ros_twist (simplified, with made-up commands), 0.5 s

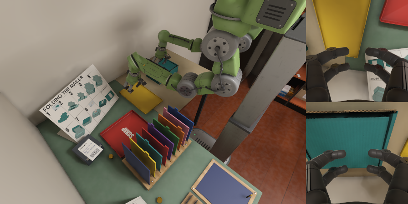R 602 -62 893, 14 1 -99, -1 100 0, 40, tips 18 -28 130, 18 29 131, -18 28 130, -18 -28 130. L 518 286 937, 26 -2 -97, -11 99 -5, 29, tips 19 23 131, 18 -23 130, -18 -23 131, -18 23 131. Base. Camera -113 742 1680, 46 -47 -76, -72 -70 0

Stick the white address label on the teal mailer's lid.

right_twist: {linear: {x: 0.000, y: 0.000, z: 0.000}, angular: {x: 0.00, y: 0.00, z: 0.00}}
right_gripper: {position: 0.041}
right_thumb: {thumb_x: 0.000, thumb_y: 0.000, thumb_z: 0.000}
right_index: {index_x: 0.000, index_y: 0.000, index_z: 0.000}
right_middle: {middle_x: 0.000, middle_y: 0.000, middle_z: 0.000}
right_ring: {ring_x: 0.000, ring_y: 0.000, ring_z: 0.000}
left_twist: {linear: {x: -0.011, y: 0.286, z: 0.053}, angular: {x: -0.23, y: -0.11, z: 0.54}}
left_gripper: {position: 0.029}
left_thumb: {thumb_x: 0.000, thumb_y: 0.000, thumb_z: 0.000}
left_index: {index_x: 0.000, index_y: 0.000, index_z: 0.000}
left_middle: {middle_x: 0.000, middle_y: 0.000, middle_z: 0.000}
left_ring: {ring_x: 0.000, ring_y: 0.000, ring_z: 0.000}
cmd_vel: {linear: {x: 0.000, y: 0.000}, angular: {z: 0.000}}
